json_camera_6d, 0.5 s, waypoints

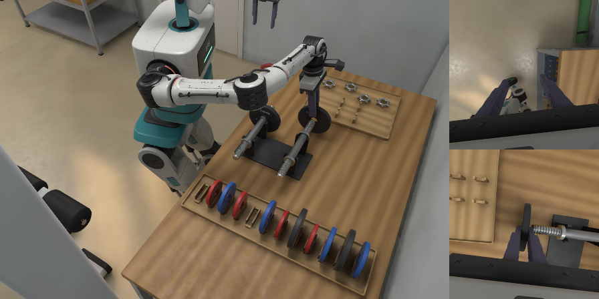R 325 -138 1256, 19 71 68, -51 66 -55, 15. L 180 -581 1588, 1 65 76, 91 30 -28, 75. Base. Camera 988, -1 -65 -76
{"right": {"position": [0.325, -0.138, 1.256], "rotation": [0.840, 0.242, -0.487, -0.510, 0.658, -0.554], "gripper": 0.015}, "left": {"position": [0.180, -0.581, 1.588], "rotation": [0.411, -0.695, 0.589, 0.912, 0.304, -0.277], "gripper": 0.075}, "base": [0.000, 0.000, 0.000]}

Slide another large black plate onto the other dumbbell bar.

{"right": {"position": [0.323, -0.143, 1.251], "rotation": [0.838, 0.233, -0.494, -0.510, 0.656, -0.556], "gripper": 0.000}, "left": {"position": [0.179, -0.581, 1.588], "rotation": [0.411, -0.696, 0.589, 0.911, 0.303, -0.278], "gripper": 0.075}, "base": [0.000, 0.000, 0.000]}
